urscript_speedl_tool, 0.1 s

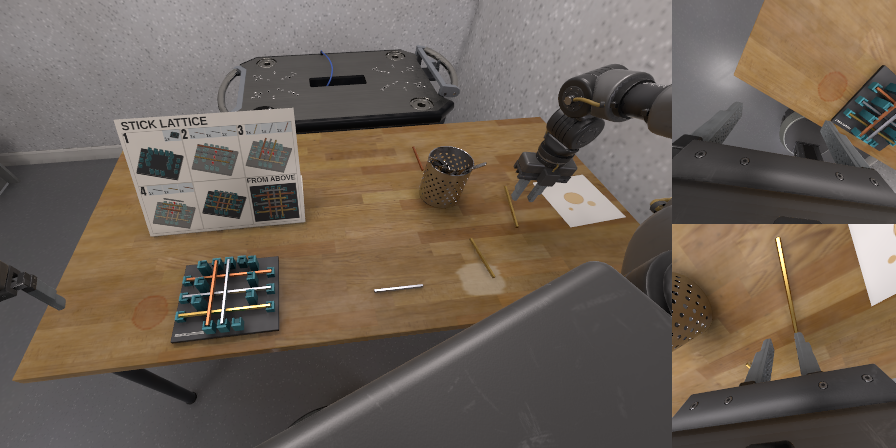R 488 580 545, -1 100 0, 99 1 -13, 30. L -530 494 189, 0 100 0, 90 0 44, 110. Base. Head -26 52. Camera 669, 0 79 61, 100 0 0

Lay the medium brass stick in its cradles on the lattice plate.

speedl(in_tool([0.134, 0.056, 0.107, 0.00, -0.03, 0.03]), a=5) # right
rq_move(185) # right
speedl(in_tool([0.000, 0.000, 0.000, 0.00, 0.00, 0.00]), a=5) # left
rq_move(0) # left
set_base([0.000, 0.000, 0.00])
set_head([0.00, 0.00])
